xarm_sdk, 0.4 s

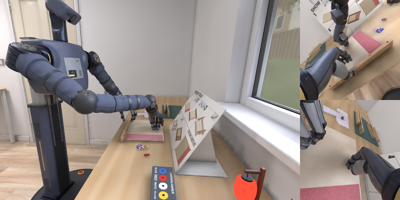R 553 104 24, 0 1 -100, 17 98 1, 0, tips 14 46 122, 21 50 125, 6 49 125, -12 51 122, -28 87 110. L 390 94 66, 5 -3 -100, -100 -7 -5, 35, tips 15 -23 125, 21 -72 125, 4 -74 126, -13 -73 122, -28 -74 109. Base. Camera 727 -731 408, -23 94 -24, 97 24 2
right.set_servo_cartesian([553.4, 104.2, 23.9, 179.2, -0.1, 170.1])
right.set_gripper_position(0)
right.move_thumb(13.8, 46.0, 122.4)
right.move_index(20.7, 49.9, 125.1)
right.move_middle(5.8, 49.3, 124.8)
right.move_ring(-12.1, 50.9, 121.8)
right.move_little(-27.6, 86.9, 109.9)
left.set_servo_cartesian([389.5, 93.9, 65.6, -177.4, -1.6, -85.9])
left.set_gripper_position(306)
left.move_thumb(15.2, -23.5, 125.0)
left.move_index(20.7, -72.4, 125.4)
left.move_middle(4.2, -73.6, 125.6)
left.move_ring(-12.6, -72.7, 121.6)
left.move_little(-27.8, -74.2, 108.8)
base.move(0.0, 0.0, 0.0)

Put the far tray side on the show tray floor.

right.set_servo_cartesian([552.4, 102.0, 10.8, 180.0, -0.2, 170.1])
right.set_gripper_position(4)
right.move_thumb(19.6, 74.2, 105.5)
right.move_index(19.1, 31.0, 116.4)
right.move_middle(5.2, 41.0, 120.3)
right.move_ring(-12.2, 51.6, 121.8)
right.move_little(-27.6, 88.2, 109.8)
left.set_servo_cartesian([400.5, 149.8, 90.1, -177.7, -1.0, -86.6])
left.set_gripper_position(295)
left.move_thumb(15.3, -22.8, 124.1)
left.move_index(20.6, -72.0, 125.4)
left.move_middle(4.1, -71.6, 125.6)
left.move_ring(-12.7, -72.6, 121.5)
left.move_little(-27.8, -73.9, 108.8)
base.move(-0.1, 0.0, 0.0)
